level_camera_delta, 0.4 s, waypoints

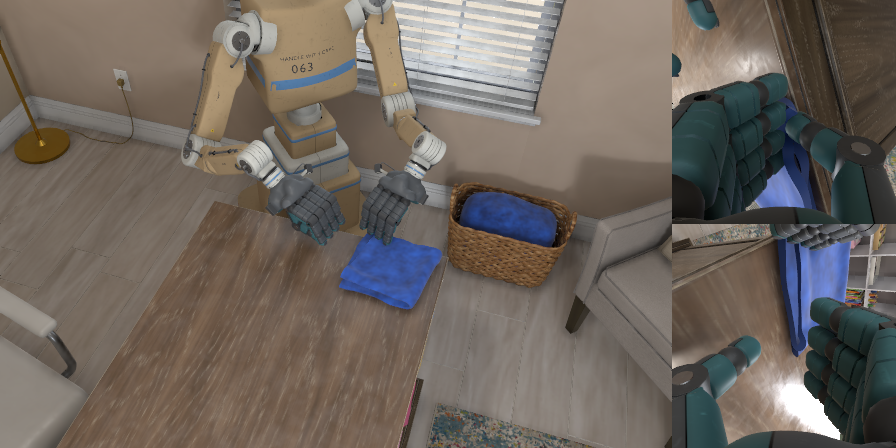R -36 1290 1172, 67 61 -42, 47 -79 -39, 47, tips 0 -38 180, 43 35 184, 14 35 184, -14 35 184, -43 35 184. L 123 1333 1215, -51 66 -55, 45 75 48, 0, tips 0 15 180, 43 -7 184, 14 -7 184, -14 -7 184, -43 -7 184. Camera 2145, 0 73 68, 100 0 0

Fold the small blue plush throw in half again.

R500500500500500500501t500500500i500500500m500500500r500500500l500500500 L501485497499500500501t500481492i500508496m500508496r500508496l500508496
